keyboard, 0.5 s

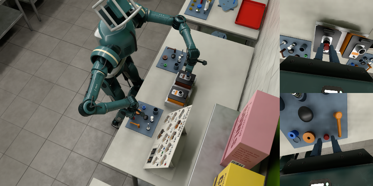R -76 1633 785, 0 100 -1, -41 -1 -91, 30. L 318 1489 1050, 0 100 0, -40 0 -91, 19. Base. Camera 1679, -1 86 51, 100 2 0

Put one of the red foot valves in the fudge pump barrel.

R> f9 w1 L> f12 s1 x18
